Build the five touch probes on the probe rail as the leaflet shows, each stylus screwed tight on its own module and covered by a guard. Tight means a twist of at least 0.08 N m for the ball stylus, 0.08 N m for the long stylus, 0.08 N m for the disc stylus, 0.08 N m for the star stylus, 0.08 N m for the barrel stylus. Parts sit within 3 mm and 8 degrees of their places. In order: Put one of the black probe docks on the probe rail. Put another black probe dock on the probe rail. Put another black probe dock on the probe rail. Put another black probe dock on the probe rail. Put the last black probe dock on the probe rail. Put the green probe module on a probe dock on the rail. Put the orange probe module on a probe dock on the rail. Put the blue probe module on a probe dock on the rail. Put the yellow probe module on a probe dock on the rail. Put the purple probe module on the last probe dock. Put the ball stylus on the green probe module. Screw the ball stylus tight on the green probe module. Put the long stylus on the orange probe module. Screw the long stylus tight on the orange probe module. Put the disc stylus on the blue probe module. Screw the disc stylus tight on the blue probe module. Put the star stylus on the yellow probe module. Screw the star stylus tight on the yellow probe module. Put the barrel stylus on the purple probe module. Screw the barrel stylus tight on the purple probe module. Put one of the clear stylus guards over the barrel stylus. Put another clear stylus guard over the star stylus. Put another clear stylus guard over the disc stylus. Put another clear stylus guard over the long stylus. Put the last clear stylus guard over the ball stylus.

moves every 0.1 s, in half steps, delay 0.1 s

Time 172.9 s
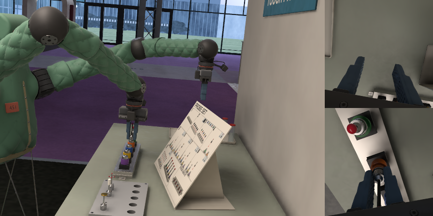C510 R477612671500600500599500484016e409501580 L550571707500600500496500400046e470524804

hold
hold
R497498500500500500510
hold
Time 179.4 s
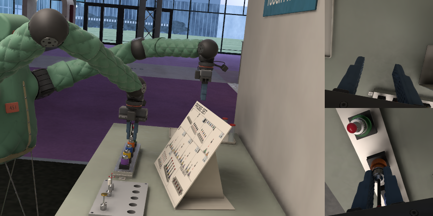C510 R477613671499600500599501485016e409503578 L550571706500600500496500400046e470524804

R497498500499500498518
hold
R499498498500502500500
hold
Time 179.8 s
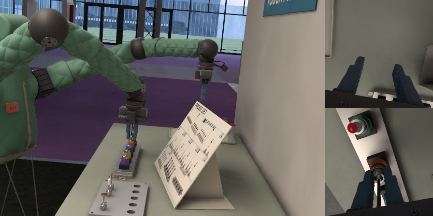C510 R477613671500600500599500485026e409503579 L550571706500600500496500400046e470524805

R497494500
R497482500502496499500
R496470495502492499500
R495464471500484500500
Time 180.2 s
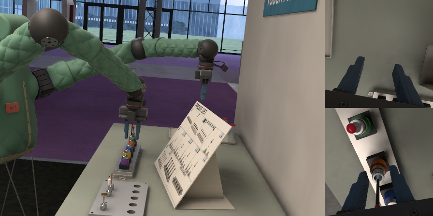C510 R477612671500600500599500485034e409502578 L550571706500600500496500400046e470524805

R495462445500476500500
R494464415500468500500
R492472399500462500500
R490478388499452498500
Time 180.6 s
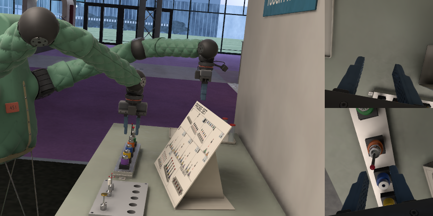C510 R476605661500600501600500501034e402503569 L550571706500600500496500400046e470524804

R490484388499444498500e456540420
R490488388498436501500e456544422
R492490387498430501500e455550424
R491494389500428500500e454554429
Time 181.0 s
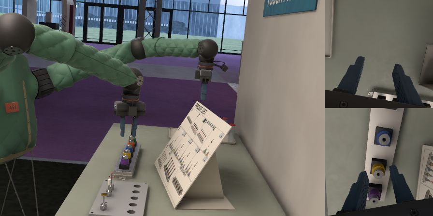C510 R475601638500600500592500539034e390509551 L550570706500600500496500400046e470524805

R492494387499428498500e452552433
R490496388499428498500e451550439
R490496385499426498500
R492498387498428501500
